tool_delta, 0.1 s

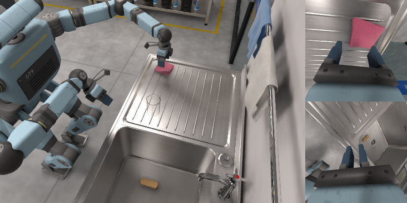R -208 796 675, 61 79 -7, 57 -50 -65, 17. L 69 848 1034, 1 100 2, 38 -3 92, 70. Camera 1831, 0 76 65, 100 0 0

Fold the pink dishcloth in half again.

R500500500500500500500 L496500494503500497500
